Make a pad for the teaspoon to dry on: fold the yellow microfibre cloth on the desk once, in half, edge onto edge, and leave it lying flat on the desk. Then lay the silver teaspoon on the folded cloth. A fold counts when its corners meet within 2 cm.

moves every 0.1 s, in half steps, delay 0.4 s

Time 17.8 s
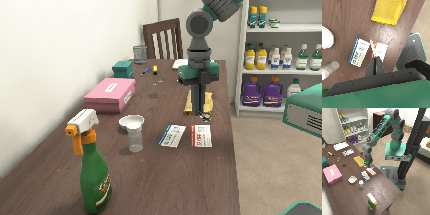C525 R525597438500600500594500534005e598472429

R516502611501530498500
R516506611500530500500
R514512598502526501500
R513520584502522501500
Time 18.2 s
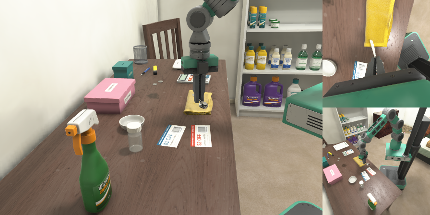C525 R529597464500600499599500514005e599473438

R509536560503518500500
R505550541501514498500
R503550521500510500500
R502540510502506501514
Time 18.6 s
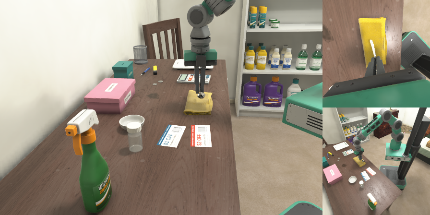C525 R532598483500600499600500496005e598476447

R500530503502502501500
R500524500
hold
R500504500
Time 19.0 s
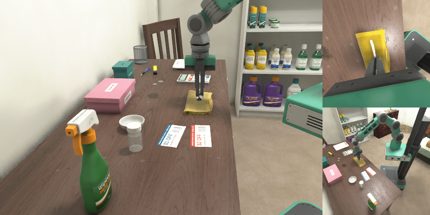C525 R534607495501600499599499483005e594482453

hold
hold
hold
hold
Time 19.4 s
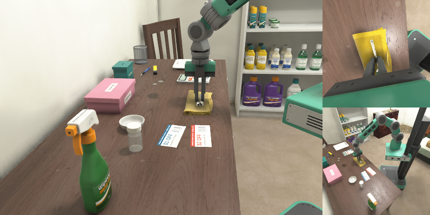C525 R534612495500600500598500482012e593484454

R500492500500500500503
R500480500500500500515
R500460500
R500442500500500500539
